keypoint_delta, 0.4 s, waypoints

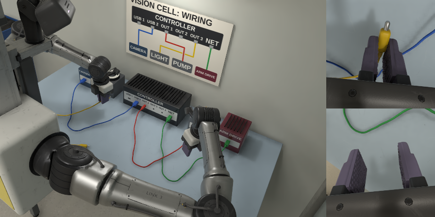R 172 810 742, -9 98 15, 86 0 50, 45. L -197 882 1077, 4 100 4, 72 0 -69, 11. Base. Camera 968, 5 65 76, 100 -8 0

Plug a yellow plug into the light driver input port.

R501500500499500500499500500 L507498513491500510505500493 B500500500
